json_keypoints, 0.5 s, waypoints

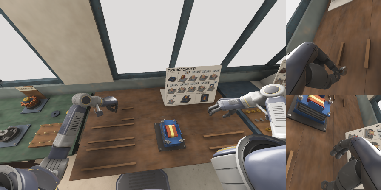R 345 -490 937, 0 0 -100, 36 93 0, 60, tips 15 9 124, 24 84 125, 6 85 125, -10 41 66, -22 39 59. L 486 148 883, 3 -4 -100, -59 80 -5, 0, tips 15 -39 124, 16 -53 126, 7 -45 63, -10 -43 56, -22 -42 51. Base. Camera 110 -9 1454, 65 -7 -76, -10 -99 0
{"right": {"points": [345.7, -489.6, 1057.2, 330.9, -527.1, 937.3, 359.4, -452.3, 937.1], "thumb": [15.2, 9.3, 124.3], "index": [23.6, 84.0, 125.3], "middle": [6.5, 84.7, 125.2], "ring": [-9.9, 40.5, 66.0], "little": [-21.6, 39.3, 59.4]}, "left": {"points": [482.8, 153.1, 1002.4, 480.4, 156.3, 882.1, 492.2, 140.2, 883.0], "thumb": [15.0, -39.0, 124.2], "index": [16.4, -53.0, 125.5], "middle": [6.5, -44.7, 62.8], "ring": [-10.0, -43.2, 55.7], "little": [-21.8, -42.0, 51.0]}, "base": [0.0, 0.0, 0.000]}

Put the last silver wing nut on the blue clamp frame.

{"right": {"points": [345.8, -489.9, 1056.8, 331.0, -527.2, 936.9, 359.5, -452.7, 936.7], "thumb": [15.2, 9.2, 124.3], "index": [23.5, 83.8, 125.3], "middle": [6.5, 84.5, 125.2], "ring": [-10.0, 40.7, 65.1], "little": [-21.3, 39.2, 58.9]}, "left": {"points": [428.5, -40.3, 1033.9, 425.1, -39.2, 913.5, 442.4, -49.2, 914.6], "thumb": [15.9, -49.9, 120.3], "index": [18.2, -42.4, 121.6], "middle": [6.5, -44.6, 62.6], "ring": [-10.1, -43.4, 55.4], "little": [-21.4, -42.0, 51.2]}}
